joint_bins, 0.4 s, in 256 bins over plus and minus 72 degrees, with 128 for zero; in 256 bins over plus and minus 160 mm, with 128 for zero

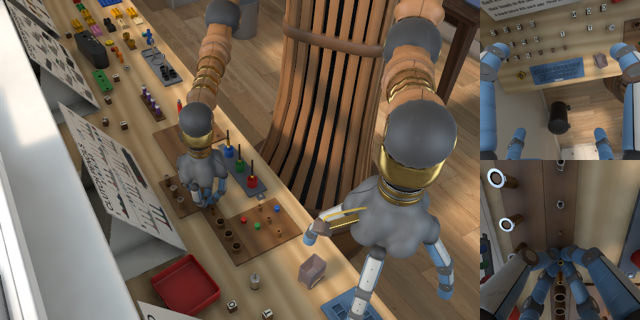R joints 12 15 -33 79 8 -92 -81, 627 -110 32, 0 0 -100, -19 98 0, 6, tips 0 -12 180, 14 0 180, 0 13 180, -12 0 180. L joints 7 52 3 62 -2 -113 80, 849 359 360, 0 0 -100, 0 -100 0, 195, tips 0 110 179, 110 0 179, 0 -110 179, -110 0 179. Torso joints 510. Camera 1302 361 1020, -61 -33 -72, -45 89 -2

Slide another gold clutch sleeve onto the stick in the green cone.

129 126 128 140 127 118 128 0 128 135 123 117 128 121 127 118 121 138 128 121 128 128 128 128 128 128 128 255 128 128 128 128 128 128 128 128 128 128 128 128 128
